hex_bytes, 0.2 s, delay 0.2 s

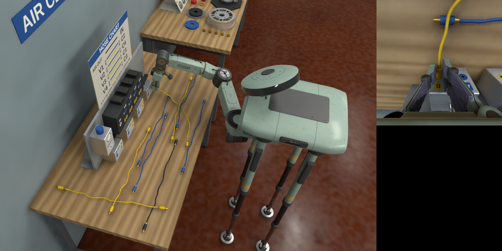R -138 1472 1545, -19 98 5, -26 0 -97, 14. Base. Camera 1528, 3 76 64, 100 -4 0

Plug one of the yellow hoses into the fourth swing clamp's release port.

7E07FC7FB81484E80DFF9800800800
